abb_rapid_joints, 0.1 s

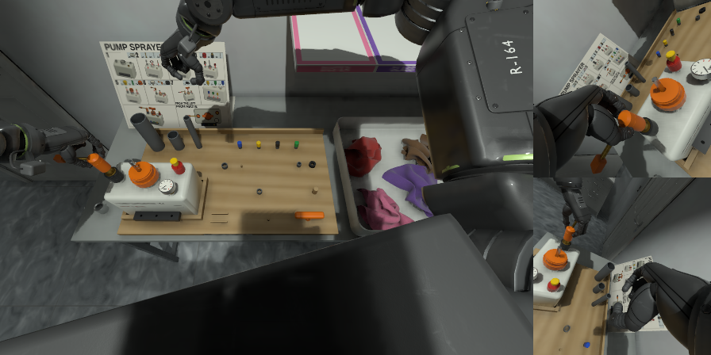R joints 109 22 -104 91 94 -47 21, 551 42 372, 0 0 -100, 64 77 0, 12, tips 14 22 91, 14 57 92, 5 36 62, -8 34 55, -18 33 50. L joints 89 76 -99 111 84 -46 0, 497 305 255, 0 6 -100, -81 58 4, 15, tips 12 -24 104, 19 -55 106, 5 -49 105, -8 -36 47, -18 -35 42. Torso joints 850. Base. Head -15 61. Camera 117 -15 682, 46 -13 -88, -26 -97 0
T_ROB_R: MoveAbsJ [108.5,21.6,-104.2,91.1,94.3,-47.3,21.4], vmax, fine, tool0;
T_ROB_R: g_MoveTo 11.9;
T_ROB_R: Set_thumb [14.4,22.2,90.7];
T_ROB_R: Set_index [14.2,57.0,91.7];
T_ROB_R: Set_middle [5.4,36.4,62.4];
T_ROB_R: Set_ring [-8.1,33.6,55.0];
T_ROB_R: Set_little [-18.1,32.8,50.0];
T_ROB_L: MoveAbsJ [89.4,76.3,-99.1,111.2,83.5,-46.0,-0.3], vmax, fine, tool0;
T_ROB_L: g_MoveTo 15.3;
T_ROB_L: Set_thumb [12.4,-24.2,104.0];
T_ROB_L: Set_index [19.2,-54.9,105.8];
T_ROB_L: Set_middle [5.4,-49.2,105.1];
T_ROB_L: Set_ring [-8.1,-36.3,47.2];
T_ROB_L: Set_little [-18.4,-35.0,42.4];
Set_torso [850.1];
Set_base [0.0,0.0,0.0];
Set_head [-15.1,61.2];

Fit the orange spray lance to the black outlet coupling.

T_ROB_R: Set_thumb [14.5,21.4,90.7];
T_ROB_R: Set_index [14.6,57.4,91.4];
T_ROB_R: Set_middle [5.4,36.4,62.6];
T_ROB_R: Set_little [-17.9,32.9,49.4];
T_ROB_L: MoveAbsJ [88.4,76.1,-99.5,110.9,82.7,-44.8,-0.2], vmax, fine, tool0;
T_ROB_L: g_MoveTo 0.6;
T_ROB_L: Set_thumb [14.9,-45.9,96.1];
T_ROB_L: Set_index [18.1,-39.2,100.6];
T_ROB_L: Set_middle [5.4,-44.6,103.2];
T_ROB_L: Set_ring [-8.2,-36.5,47.2];
T_ROB_L: Set_little [-17.9,-34.3,43.0];
Set_base [0.0,0.1,0.0];
